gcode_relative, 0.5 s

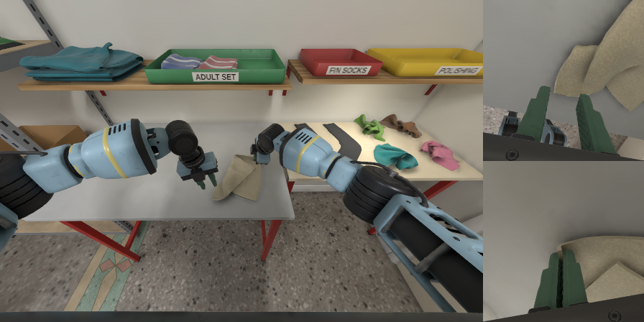R 720 -65 785, 43 17 -89, -90 -1 -44, 2. L 531 115 843, 3 -18 -98, 18 -97 19, 31. Base. Head 0 46. Camera 200 0 1298, 70 0 -72, 0 -100 0

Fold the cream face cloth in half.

T1 G91 G1 X0.0 Y0.0 Z0.0 A0.0 B0.0 C0.0 S0.0
T2 G91 G1 X-5.2 Y-8.4 Z-39.0 A5.1 B1.0 C1.5 S31.4
